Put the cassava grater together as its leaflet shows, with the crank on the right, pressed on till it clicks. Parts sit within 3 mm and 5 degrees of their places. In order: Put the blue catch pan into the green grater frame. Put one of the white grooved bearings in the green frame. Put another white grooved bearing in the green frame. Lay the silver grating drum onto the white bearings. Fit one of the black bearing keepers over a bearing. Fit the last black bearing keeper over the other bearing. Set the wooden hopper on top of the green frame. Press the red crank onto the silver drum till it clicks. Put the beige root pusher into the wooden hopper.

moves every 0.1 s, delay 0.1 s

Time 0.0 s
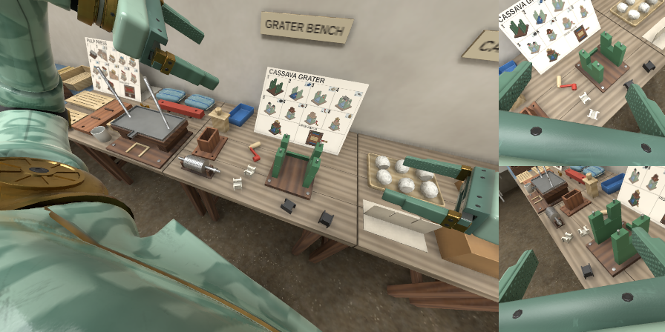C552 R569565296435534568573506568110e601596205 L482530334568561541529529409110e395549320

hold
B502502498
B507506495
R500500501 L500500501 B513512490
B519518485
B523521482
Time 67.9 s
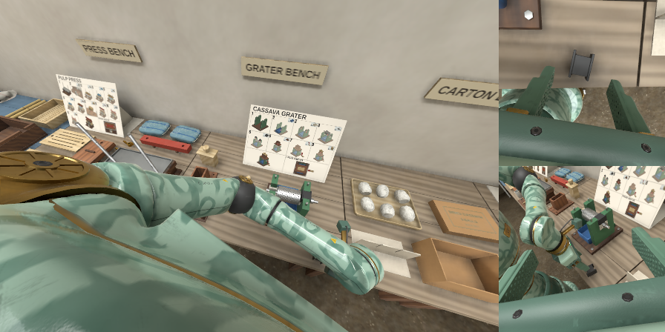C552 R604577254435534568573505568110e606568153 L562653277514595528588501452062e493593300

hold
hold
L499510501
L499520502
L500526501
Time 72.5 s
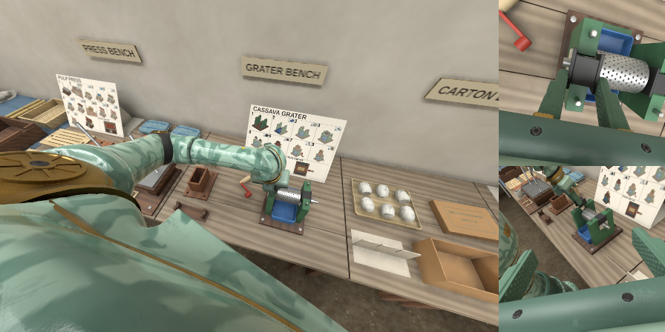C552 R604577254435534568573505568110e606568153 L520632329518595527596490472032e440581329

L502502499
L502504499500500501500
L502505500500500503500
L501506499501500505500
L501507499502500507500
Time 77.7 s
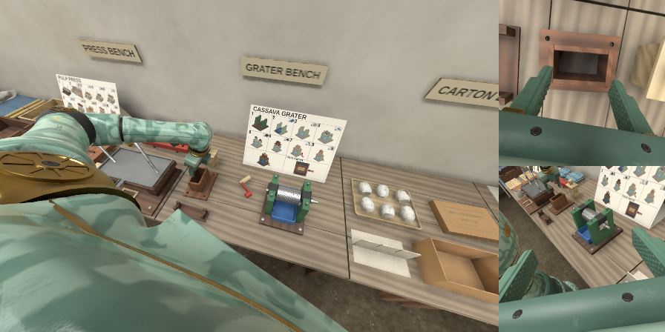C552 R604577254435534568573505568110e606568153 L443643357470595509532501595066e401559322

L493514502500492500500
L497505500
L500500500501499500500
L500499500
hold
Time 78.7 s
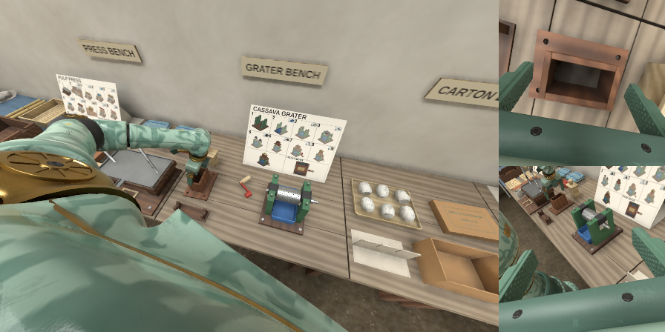C552 R604577254435534568573505568110e606568153 L440652358469595507523501597110e402563322

L500525500
L500519500
L500511499
hold
L500500500
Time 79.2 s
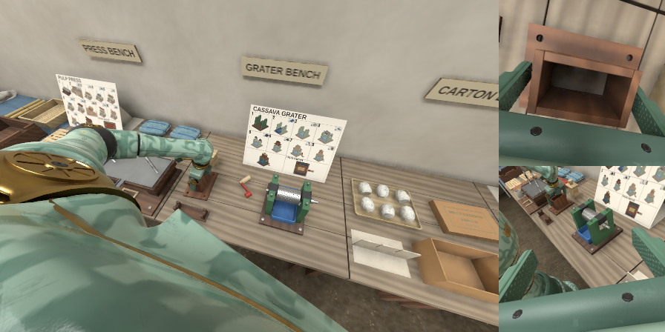C552 R604577254435534568573505568110e606568153 L440662357469595506523501597110e406570322

hold
L500500500500500500460
L500500500500500500460
L499500500500500500460
L499500500500500500490
L500500500500500500490
L499492499500501500490
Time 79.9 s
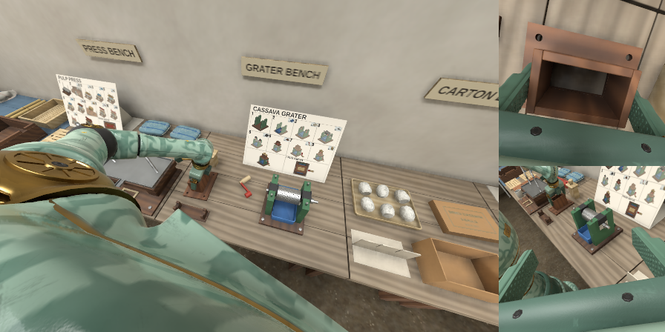C552 R604577254435534568573505568110e606568153 L440662358469595507523501597096e406570322

L499480498500503500500
L500466495500508500500
L501455491500514500500
L504451487500517500500
L509451485499518500500
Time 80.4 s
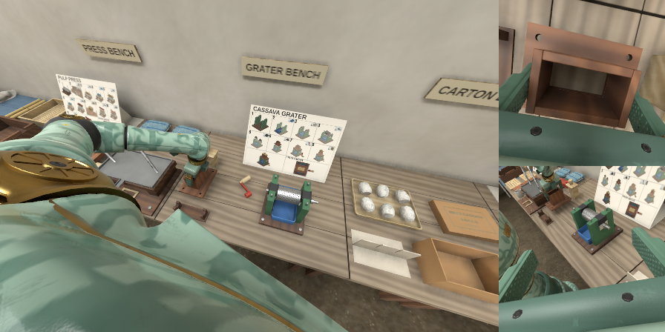C552 R604577254435534568573505568110e606568153 L440649355470595511535500594096e400562321

L516453484499518501500
L523457482500518501500
L530462481500518500500
L535466481500519500500
L540472480499519500500
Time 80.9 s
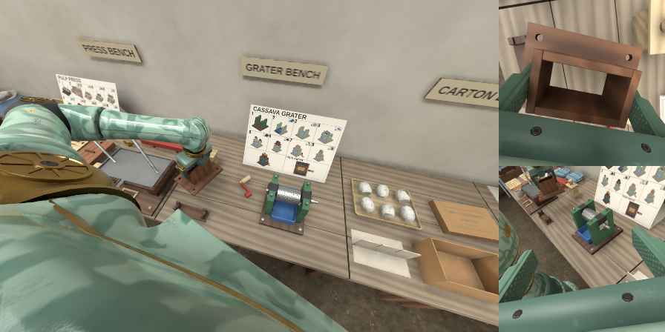C552 R604577254435534568573505568110e606568153 L450625346475595520564501576096e396553320

L544477480499518500500
L547482480500518500500
L549486481500519500500
L550489481500519499500
L550491481500518499500
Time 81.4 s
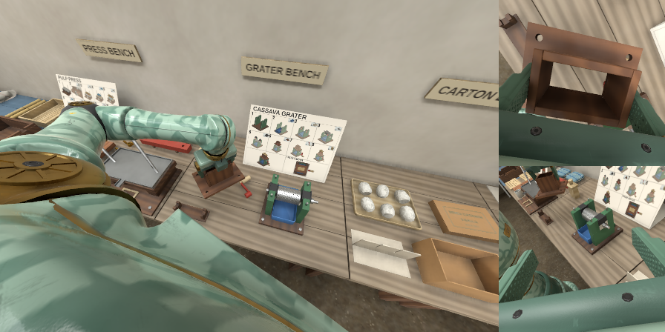C552 R604577254435534568573505568110e606568153 L474614336483595527587502549096e411561329

L550492482500518500500
L551493484500518500500
L552495486500519499500
L552497488500519499500
L552500491500518499500
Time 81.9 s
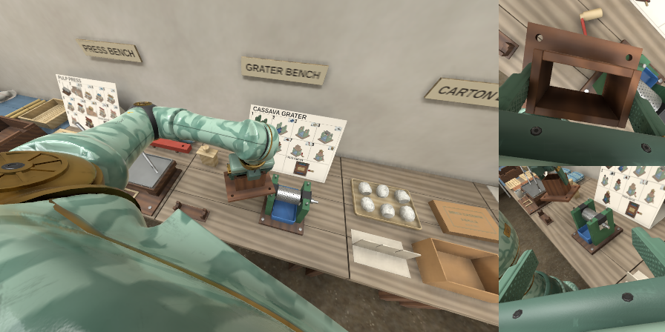C552 R604577254435534568573505568110e606568153 L501610327493595531599501516096e438566337

L553503494500518499500
L552507500499518499500e537518490
L550511507500518499500e530522486
L540514511500515499500
L527515509500510499500
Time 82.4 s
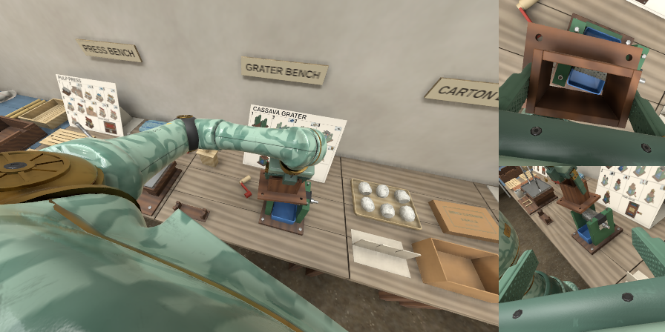C552 R604577254435534568573505568110e606568153 L530613326504595531598502482096e461574334

L514511506501506499500
L504505503
L500501501500500499500
hold
hold
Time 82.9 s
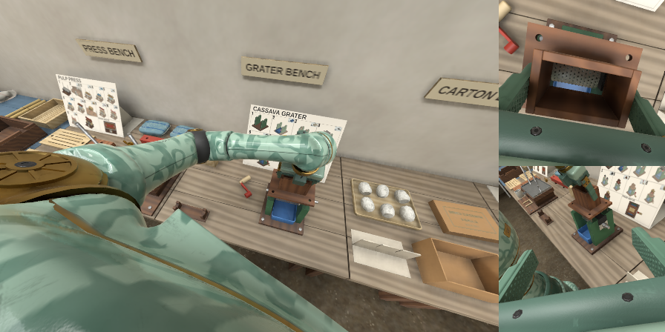C552 R604577254435534568573505568110e606568153 L538618328508595530596501472096e465580329

L499500500
L498503501
L498505501
L499505500
L500504500
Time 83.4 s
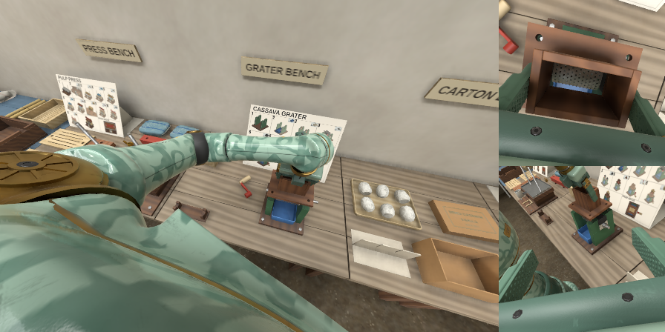C552 R604577254435534568573505568110e606568153 L537620329508595530596501472096e464580329

L500504500
L499505499
L499505500
L500505500
L500505500
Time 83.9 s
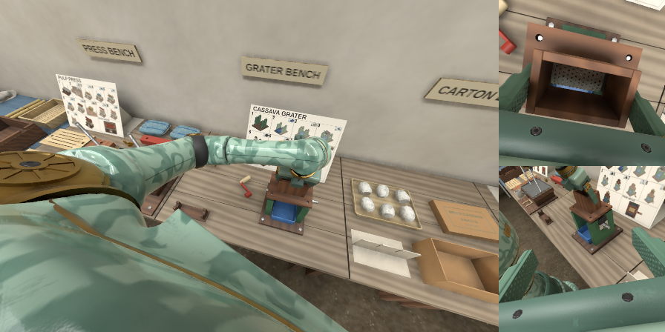C552 R604577254435534568573505568110e606568153 L537623329508595530596501472096e463582328

L500505500
L499504500
L499502500
hold
hold
L500501500500501500514
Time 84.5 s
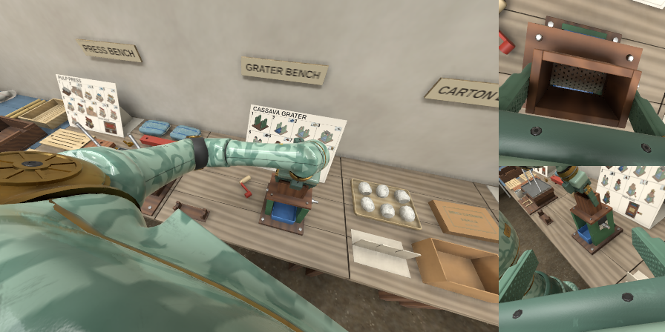C552 R604577254435534568573505568110e606568153 L537625329508595530596501472096e463583327

hold
hold
hold
L500495500
L500486500
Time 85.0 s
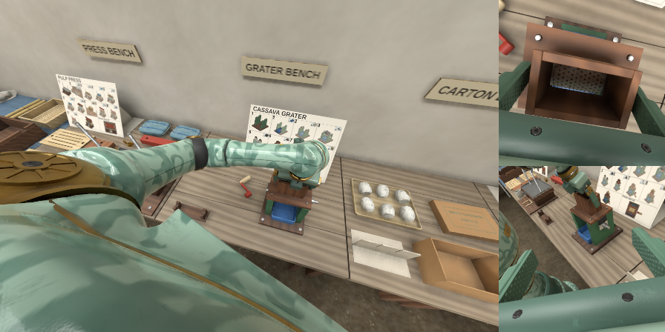C552 R604577254435534568573505568110e606568153 L537625329508595530596501471110e463583327

L499478500
L499474500500499500500e504488507
L493474503500496500500
L481474509500491500500
L468478516499487500500
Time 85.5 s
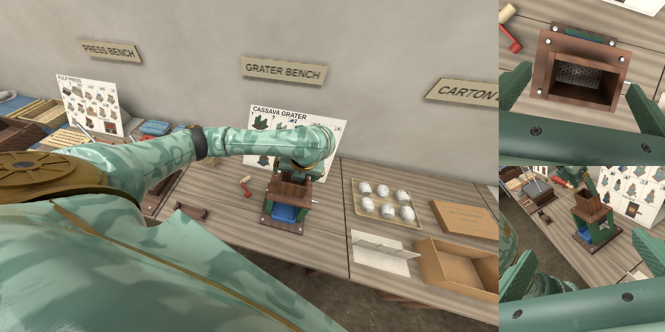C552 R604577254435534568573505568110e606568153 L535613330507595531597501475110e464578331

L459487520499484500500
L455497522500483501500
L454507523500483501500e460496502
L458517521500483501500e462506495
L464529518500483501500
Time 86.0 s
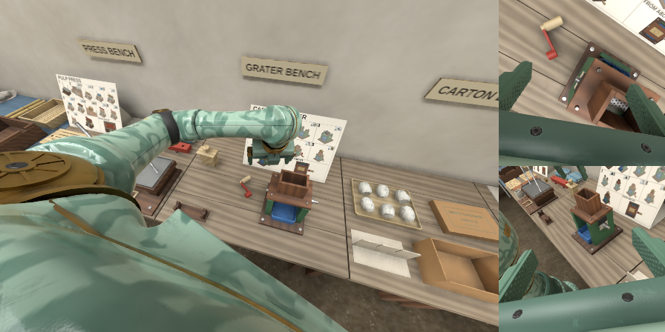C552 R604577254435534568573505568110e606568153 L513610341498595531600500505110e446570337

L470538514500483500500
L477544511500484500500
L482546508500484500500
L486548506500483500500
L488549504501483500500
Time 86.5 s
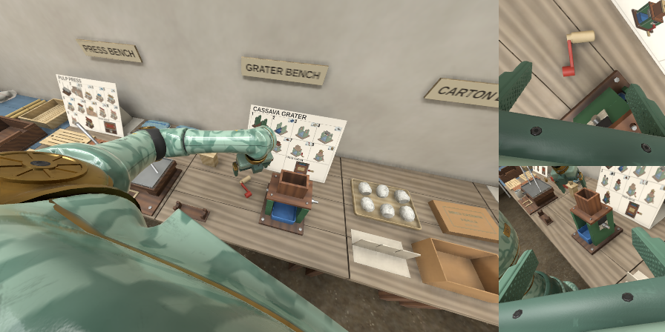C552 R604577254435534568573505568110e606568153 L500633348488595529593501536110e434578330

L491549503501484500500
L493545502500486500500
L495537501500488500500
L497525500501492500500
L499511500501496500500
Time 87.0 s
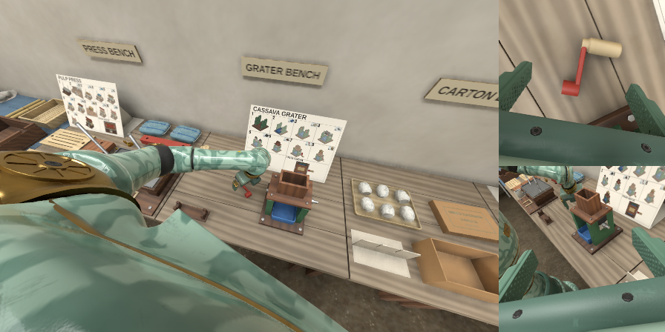C552 R604577254435534568573505568110e606568153 L495656349480595525580501559110e436587324

hold
hold
hold
L500500500
L500501500500500499460
L500509499500500499460
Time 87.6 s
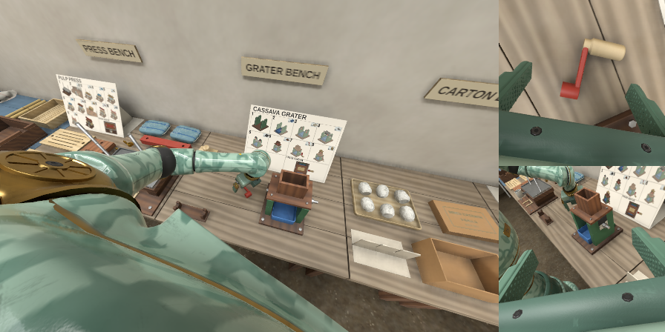C552 R604577254435534568573505568110e606568153 L496658349480595525579501561109e437589323

L501518499500500500460
L501526500500500500460
L500528500
L500524500
L500517500
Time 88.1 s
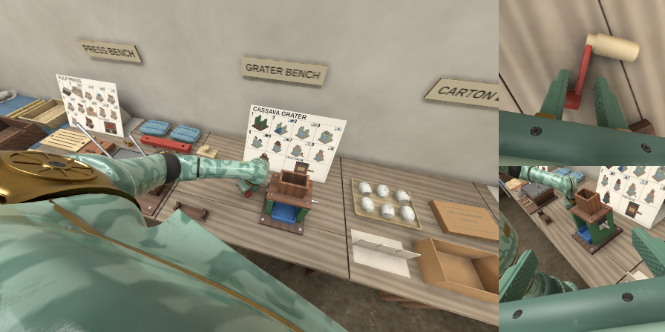C552 R604577254435534568573505568110e606568153 L496670349480595525579501561030e440592321

L500509499
L500503499
hold
hold
L500500500500500500470
hold
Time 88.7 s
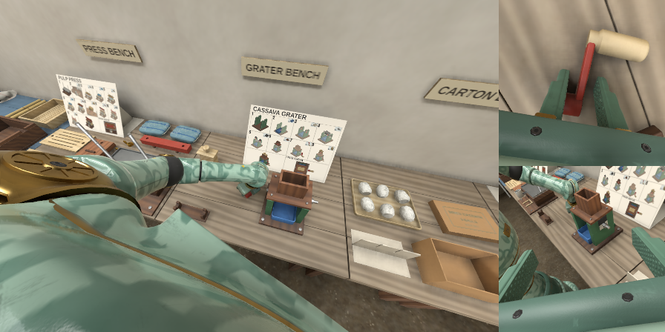C552 R604577254435534568573505568110e606568153 L496673349481595525579500561030e442593320

hold
hold
L500498500
L501488500
L503474500500502500500
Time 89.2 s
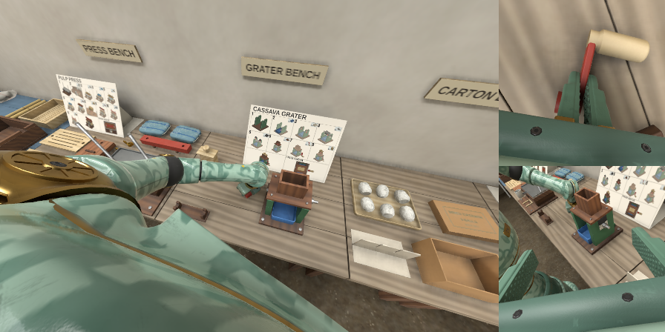C552 R604577254435534568573505568110e606568153 L496672349480595525579500561007e442593320

L506461498500505500500
L510452497500507500500
L513447497500508501500
L515447496499509501500
L516448496499509501500
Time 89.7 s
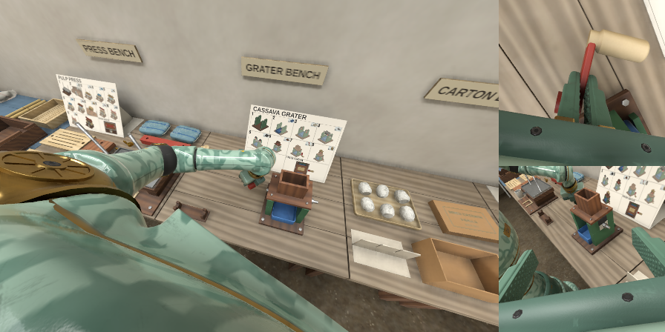C552 R604577254435534568573505568110e606568153 L501649348484595527586500551007e438588324

L517448496500509501500
L519448495500509500500
L521448494500509500500
L524450493500509501500
L526451492500509501500
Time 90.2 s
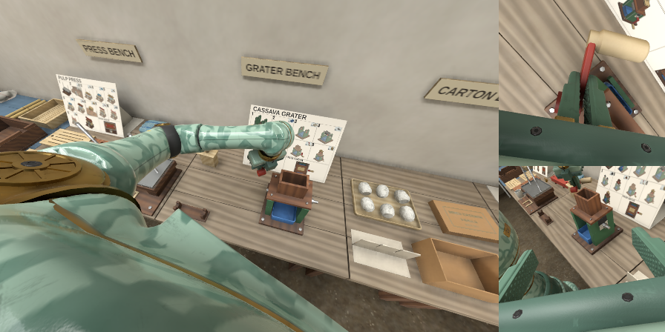C552 R604577254435534568573505568110e606568153 L511621345489595530593500536007e444577332

L530453491500509500500
L533457489500510500500e533464513
L538464487500509500500e537466508
L543471485500509500500e542476500
L548485482500509500500e545493491
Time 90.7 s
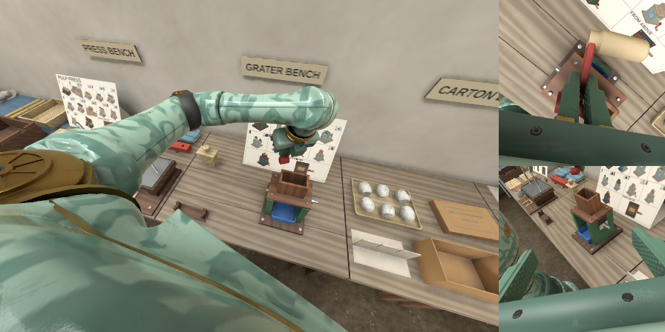C552 R604577254435534568573505568110e606568153 L529599339493595531598501519007e461559339

L550499481500509499500
L549513482500509499500
L546522483500510499500
L543529483500510499500
L541533484501509498500
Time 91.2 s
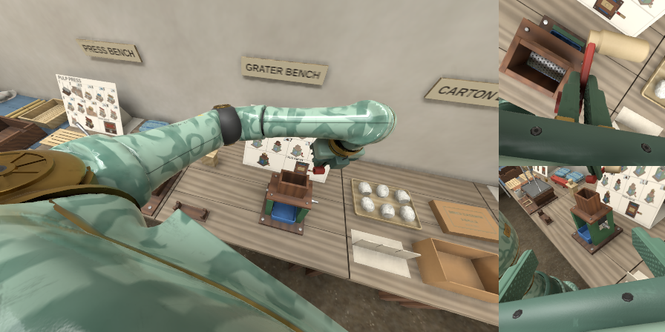C552 R604577254435534568573505568110e606568153 L555603330498595531600502502007e485563330

L538537486501509498500
L535540487501509499500
L530545490501510499500
L524548494501510498500
L514551498500509498500
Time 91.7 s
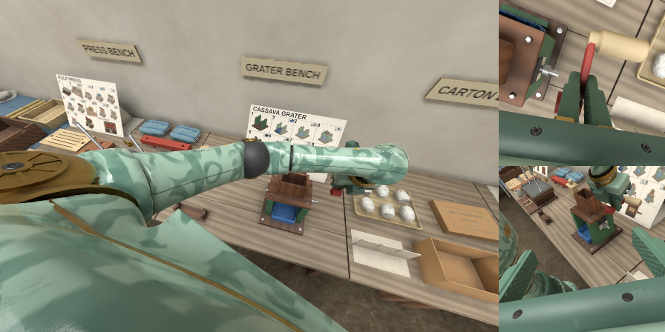C552 R604577254435534568573505568110e606568153 L574625323503595531599502485007e500573313

L505552502500509498500
L498543504500507499500
L492531504500505499500
L493517503
hold
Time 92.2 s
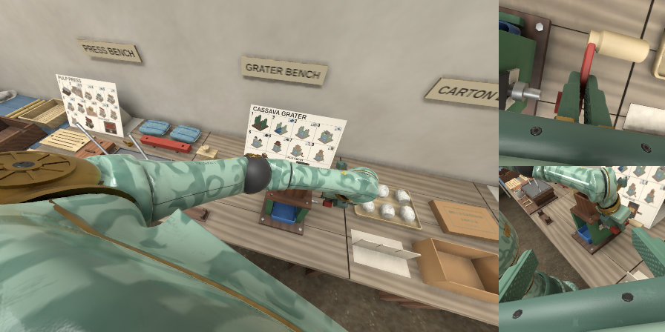C552 R604577254435534568573505568110e606568153 L575647324508595530596501473007e501579307

L499501500
hold
hold
L498500501
L496501501
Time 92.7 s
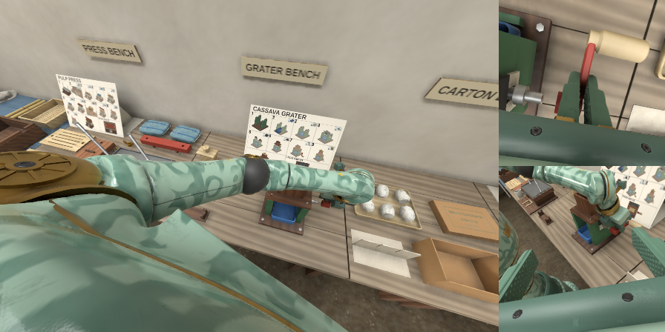C552 R604577254435534568573505568110e606568153 L575648324508595530596501473007e500580307

L495501501500500501500
L495500501
L494500502
L494500502
L495499501
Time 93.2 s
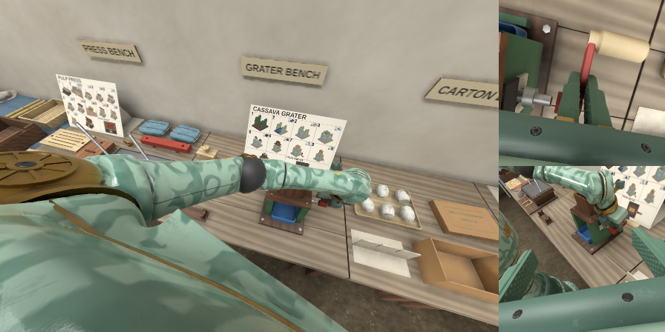C552 R604577254435534568573505568110e606568153 L572648325507595530596501473007e498581309

L495499501
L495500501
L495500501
L495500501
L494500502
